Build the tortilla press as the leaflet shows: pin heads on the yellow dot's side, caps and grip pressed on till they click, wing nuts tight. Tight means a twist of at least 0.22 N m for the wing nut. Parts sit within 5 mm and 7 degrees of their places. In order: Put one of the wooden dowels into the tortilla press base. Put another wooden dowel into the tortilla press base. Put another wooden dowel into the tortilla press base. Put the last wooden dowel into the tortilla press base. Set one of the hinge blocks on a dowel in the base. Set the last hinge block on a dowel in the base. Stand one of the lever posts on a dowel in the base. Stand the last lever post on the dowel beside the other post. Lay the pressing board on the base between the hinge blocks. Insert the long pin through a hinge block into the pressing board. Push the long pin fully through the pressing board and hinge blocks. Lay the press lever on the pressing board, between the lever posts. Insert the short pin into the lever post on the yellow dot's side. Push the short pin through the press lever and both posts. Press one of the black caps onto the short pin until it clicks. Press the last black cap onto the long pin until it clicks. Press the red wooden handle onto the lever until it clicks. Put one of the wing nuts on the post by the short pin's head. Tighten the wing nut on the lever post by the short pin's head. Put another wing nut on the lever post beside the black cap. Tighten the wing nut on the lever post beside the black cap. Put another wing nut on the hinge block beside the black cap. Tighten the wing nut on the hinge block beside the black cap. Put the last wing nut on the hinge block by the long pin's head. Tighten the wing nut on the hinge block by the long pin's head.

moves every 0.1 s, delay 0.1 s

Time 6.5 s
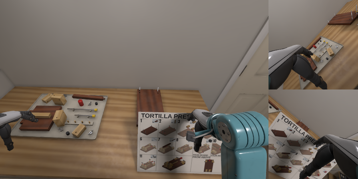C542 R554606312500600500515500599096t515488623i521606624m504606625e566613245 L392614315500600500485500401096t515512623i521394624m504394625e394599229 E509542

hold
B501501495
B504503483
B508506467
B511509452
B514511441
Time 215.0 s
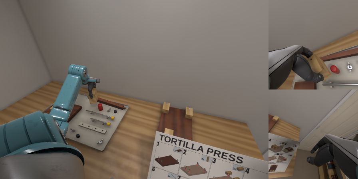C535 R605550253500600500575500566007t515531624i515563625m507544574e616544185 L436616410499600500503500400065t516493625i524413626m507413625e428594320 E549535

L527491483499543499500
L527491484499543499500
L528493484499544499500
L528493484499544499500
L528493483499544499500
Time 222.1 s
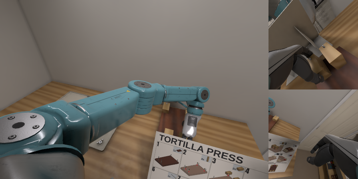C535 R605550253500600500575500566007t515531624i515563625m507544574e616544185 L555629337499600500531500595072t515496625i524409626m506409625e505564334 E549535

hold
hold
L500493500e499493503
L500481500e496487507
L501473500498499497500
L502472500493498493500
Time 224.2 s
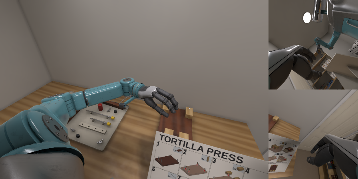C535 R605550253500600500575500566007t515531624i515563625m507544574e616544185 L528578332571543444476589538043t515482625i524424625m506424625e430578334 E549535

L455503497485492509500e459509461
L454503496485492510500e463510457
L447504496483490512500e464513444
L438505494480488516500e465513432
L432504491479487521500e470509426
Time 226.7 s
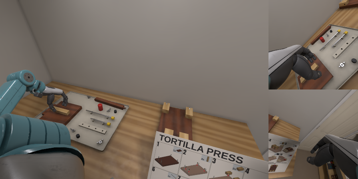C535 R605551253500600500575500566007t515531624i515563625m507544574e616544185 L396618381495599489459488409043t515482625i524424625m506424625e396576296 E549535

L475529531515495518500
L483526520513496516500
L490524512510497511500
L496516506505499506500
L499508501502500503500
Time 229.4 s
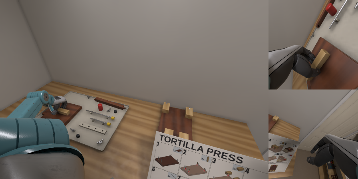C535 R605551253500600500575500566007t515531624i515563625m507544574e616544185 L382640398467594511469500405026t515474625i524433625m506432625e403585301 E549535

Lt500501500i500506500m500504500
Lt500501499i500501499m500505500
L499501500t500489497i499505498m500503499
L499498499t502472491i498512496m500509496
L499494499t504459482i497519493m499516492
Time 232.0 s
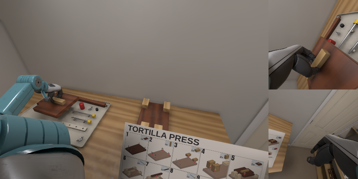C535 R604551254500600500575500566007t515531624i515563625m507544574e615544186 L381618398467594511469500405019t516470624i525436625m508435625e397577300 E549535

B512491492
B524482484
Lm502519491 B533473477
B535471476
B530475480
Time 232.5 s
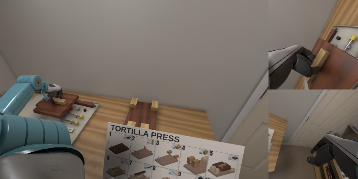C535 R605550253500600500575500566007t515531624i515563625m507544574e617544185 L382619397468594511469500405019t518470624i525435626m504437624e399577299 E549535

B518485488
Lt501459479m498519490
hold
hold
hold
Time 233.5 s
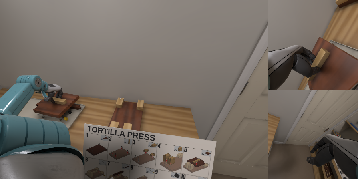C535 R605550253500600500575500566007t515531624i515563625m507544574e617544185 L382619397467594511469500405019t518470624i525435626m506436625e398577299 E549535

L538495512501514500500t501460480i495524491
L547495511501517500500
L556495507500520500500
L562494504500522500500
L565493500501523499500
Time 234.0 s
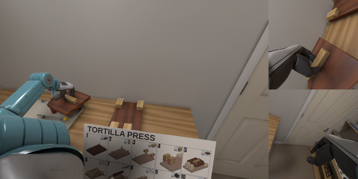C535 R605550253500600500575500566007t515531624i515563625m507544574e616544185 L402618403471594519446500416019t518470624i524435626m506436625e400577303 E549535

L565493497501524499500
L565494494500524499500
L565494491500523500500
L564495487500523500500t500460480i496524490e504494512
L564495485500523499500e505493514
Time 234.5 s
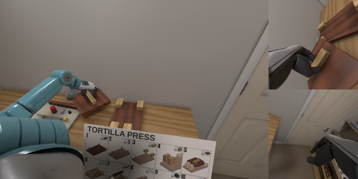C535 R605550253500600500575500566007t515531624i515563625m507544574e616544185 L436616402481594530416501445019t518470624i524435626m506436625e402577309 E549535

L562496482500523499500e506494515
L562497480500523499500e508495516
L561498477500524499500e509493517
L558500475500523499500e510492518
L551504475500521499500e509493516
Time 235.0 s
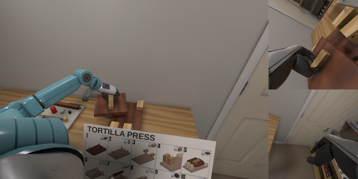C535 R605550253500600500575500566007t515531624i515563625m507544574e616544185 L469616393496594535401501485019t514470624i525436626m506435625e406573317 E549535

L541509477500518499500e509495514
L526514484500513499500e507498509
L513516491500507499500
L504511497500503499500t505460480
hold
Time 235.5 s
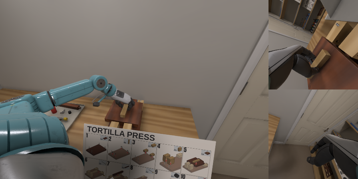C535 R605550253500600500575500566007t515531624i515563625m507544574e616544185 L488622383506594535401502512019t514470624i525436626m506435625e410571323 E549535

hold
hold
hold
hold
L500497500t506460480m499521489
hold
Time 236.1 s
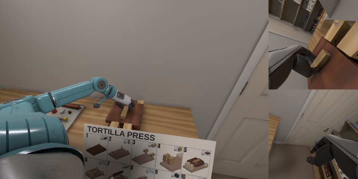C535 R605550253500600500575500566007t515531624i515563625m507544574e616544185 L488623383507593535401503513019t514470624i525436626m506435625e410572323 E549535

L500497499
hold
hold
hold
L499498500500499500500
L499498499499498499500
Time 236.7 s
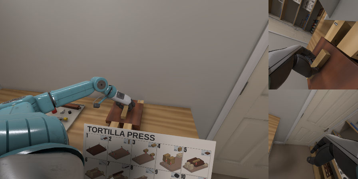C535 R605550253500600500575500566007t515531624i515563625m507544574e616544185 L488623383507593535401503513019t515470624i525436626m505435625e410572323 E549535

L499503499
L500508499500499500500
L500509500t506460480i495524489
L500506500
L500504499
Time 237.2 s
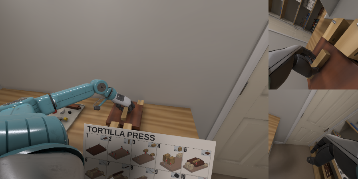C535 R605550253500600500575500566007t515531624i515563625m507544574e616544185 L487626383507594534401503511019t515470624i527437625m505435625e410573322 E549535

L500503499
hold
hold
Lt507459480i492523490
hold
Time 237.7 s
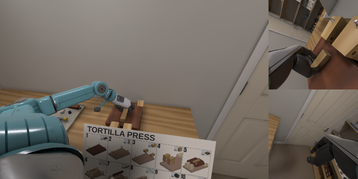C535 R605550253500600500575500566007t515531624i515563625m507544574e616544185 L487628383507594534401503511019t515471624i528438625m506435625e411574322 E549535

hold
L500504500
L500509500
L500510500
L500508500
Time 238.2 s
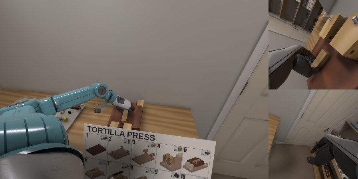C535 R605550253500600500575500566007t515531624i515563625m507544574e616544185 L487631383507594534401503511019t516471624i524436625m505436624e411575322 E549535

L500505500
L499503499
L499501499
hold
hold
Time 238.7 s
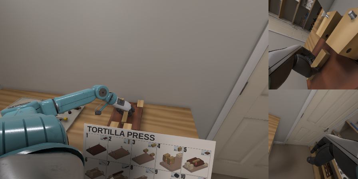C535 R605550253500600500575500566007t515531624i515563625m507544574e616544185 L487634383506594535401503511019t515471624i524437625m505436624e412576322 E549535

hold
L500498500500501499500
L500498500500502499500
L500498500500502500500
L500499500500501500500
hold
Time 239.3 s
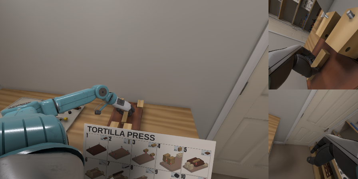C535 R605550253500600500575500566007t515531624i515563625m507544574e616544185 L487634383507594534401503513019t516471624i524436625m505436624e412576322 E549535

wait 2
L500500500t502478493i498513496m500510496
Lt500499500i500501500m500501500
Lt500501500i500499500m500499500
Lt500501500i500499500m500499500
Lt500501499i500498499m500498499
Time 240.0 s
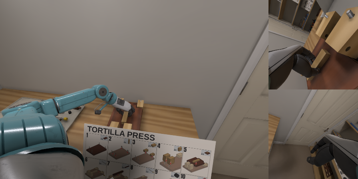C535 R605550253500600500575500566007t515531624i515563625m507544574e616544185 L488634383507594534401503513024t516473625i524434626m505434625e412577322 E549535

Lt500502499i500498499m500498499
Lt500507500i500494500m500493500
Lt500505500i500495500m501494501
Lt500502500i500498500m501497501
Lm501501501
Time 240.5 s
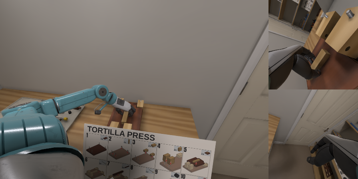C535 R605550253500600500575500566007t515531624i515563625m507544574e616544185 L487634383508594534401503513035t516479624i524429625m506427625e412577322 E549535

L500493500
L500481500
L501477500
L500485499
L500494500
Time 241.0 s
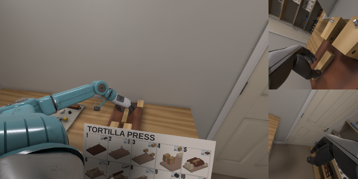C535 R605550253500600500575500566007t515531624i515563625m507544574e616544185 L488627383508594534401503513034t516478624i524429625m506429626e411574323 E549535

hold
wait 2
Li500498501m500501499
Lt499508502i498490503m499509494
Lt499520502i496477502m499520479
Lt500528499i496472498m500525461
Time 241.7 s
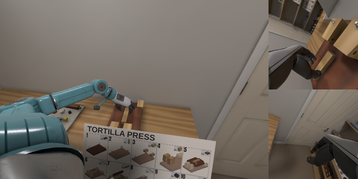C535 R605550253500600500575500566007t515531624i515563625m507544574e616544185 L488626383507594534401503513039t515483625i523422628m506436621e411573323 E549535

Lt500525497i494478496m501517462
Li495488496m501506477
Lt500507498m501502491
Lm500500495
Lm500499495
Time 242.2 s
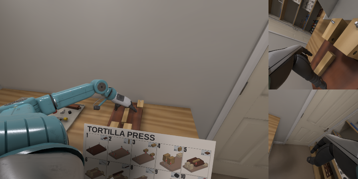C535 R605550253500600500575500566007t515531624i515563625m507544574e616544185 L488626383507594534401503513070t515511623i516395624m506458578e411573323 E549535

Lm500499497
hold
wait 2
L488500501499495500500t500494502i499506502
L475501501498490500500t500487502i499514502
L461501502496485500500t501485500i500517497
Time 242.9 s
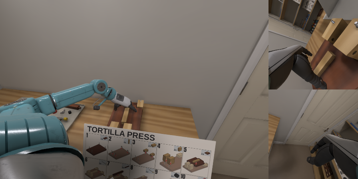C535 R605550253500600500575500566007t515531624i515563625m507544574e616544185 L486626383507594534401503511070t515511623i515396624m506456574e410574322 E549535

L452501503495481500500t500488496i500512494
L443501504495478500500t500491491i500510487e481503470
L437500504495476500500t500489484i501511486
L433499504494475500500t501490486i502511489
L433500504494474499500t501489491i502510495
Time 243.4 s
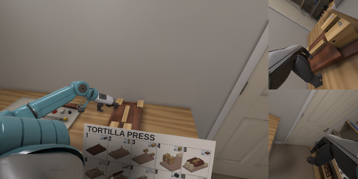C535 R605550253500600500575500566007t515531624i515563625m507544574e616544185 L460626384497596527403504476036t516489615i515421612m506456574e401576307 E549535

L433500504494474499500t501490497i501509499
L433501504494474498500t501490499i500505500
L433501504495475498500t501491499i500505500
L433502505495475497500t500499500i500502500
L433504505495474497500t500497498i502510497m500500498
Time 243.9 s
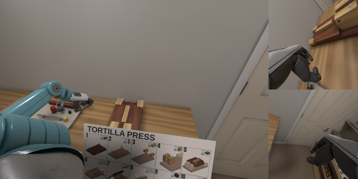C535 R605550253500600500575500566007t515531624i515563625m507544574e616544185 L424626386491599513424502435014t517473606i517433607m506456574e397577296 E549535

L433506504496474496500t500501500i500502500m499500500e497495498
L433509504497475496500t500498500m500500501
L435513504497475496500t500495499i500504499m500500499
L445520504498477496500t500499501i500499501m501500500
L457525504498480497500t500500501
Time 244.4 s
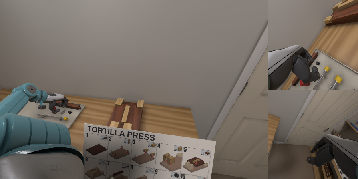C535 R605550253500600500575500566007t515531624i515563625m507544574e616544185 L389631387496600503461501408008t517470606i518438607m506457574e397576296 E549535

L475527503499486498500m500500501
L490525502500492499500
L498516501500496500500
hold
L500501500500500501500
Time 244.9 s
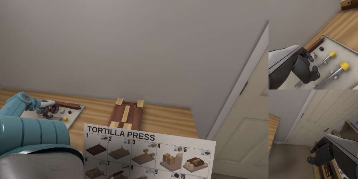C535 R605550253500600500575500566007t515531624i515563625m507544574e616544185 L377642387501600500482500402009t517470607i518436608m506457574e400579302 E549535

hold
hold
L501507501
L501515500
L501516500
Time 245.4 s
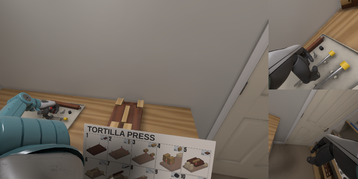C535 R605550253500600500575500566007t515531624i515563625m507544574e616544185 L377644388500600500482500402009t517470607i518436608m506457574e401580302 E549535

L501512500
L500508500
L500505500t500497500i500503500
Lt500495500i500505500
Li500505500
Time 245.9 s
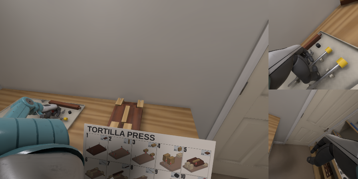C535 R605550253500600500575500566007t515531624i515563625m507544574e616544185 L377649387500600500482500402008t517470607i518437608m506457574e403582304 E549535

Li501505500
Li501505500
Lt501498500i501505500
Lt500498500
Lt500501499i500501499
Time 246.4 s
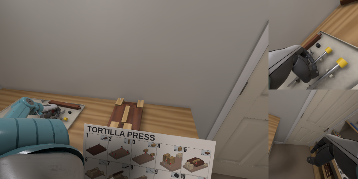C535 R605550253500600500575500566007t515531624i515563625m507544574e616544185 L378650388500600500482500402000t518465607i519445609m506457574e403582304 E549535

Lt500499498i500503498m500500498
Lt501497497i501504497m500500497
Lm500500497
L500500500t501496498i501504498m500500497
Lt500496499m500500497
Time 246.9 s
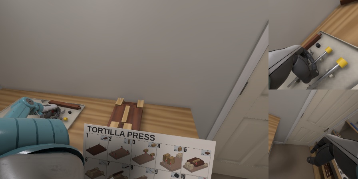C535 R605550253500600500575500566007t515531624i515563625m507544574e616544185 L377650387500600500482500402000t518465605i519446608m506457571e403582304 E549535

Lm500500497
Li500504498m500500497
Lm500500497
L500499500
L500497500m500500497
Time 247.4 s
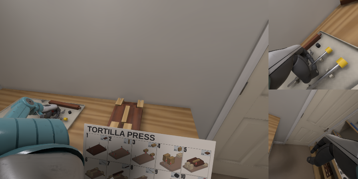C535 R605550253500600500575500566007t515531624i515563625m507544574e616544185 L378650388500600500482500402000t518464606i519446608m507456566e403582304 E549535

L500494500
L500492500
L500492500m500499499
L500491500
L500491500
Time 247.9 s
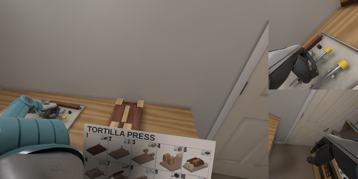C535 R605550253500600500575500566007t515531624i515563625m507544574e616544185 L378646388500600500482500402000t518464606i519446608m507456563e402581303 E549535

L500492500
L500494500
L500496500
hold
hold
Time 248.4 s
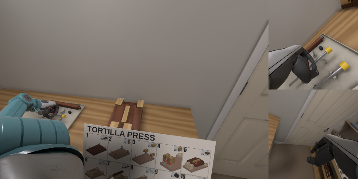C535 R605550253500600500575500566007t515531624i515563625m507544574e616544185 L378643388500600500482500402000t518464606i519446608m507455563e401580302 E549535

hold
L505499498499490502500
L512497495499480504500
L522494491499476505500e492504471
L529490490499475505500e500512477
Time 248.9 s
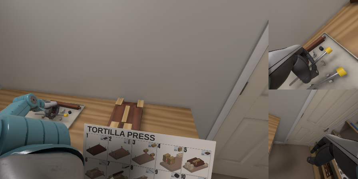C535 R605550253500600500575500566007t515531624i515563625m507544574e616544185 L381643386496600498500498400000t517464606i519446608m507455563e398580296 E549535

L540485491498471506500
L550480493497468507500
L556474499497466508500
L558470506496466508500e520503548
L554467519495467508500e525488569
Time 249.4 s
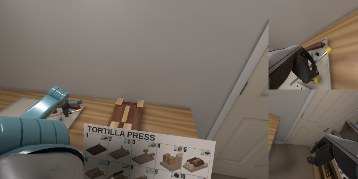C535 R605551254500600500575500566007t515531624i515563625m507544574e616544186 L404633383487599490552498415000t517464606i519446608m507455563e402587294 E549535

L547465531494469507500e532473581
L533467533495476506500e530463571
L519472527496484504500e524465550
L512478522497489502500e522473535
L511480522498490501500e524477530
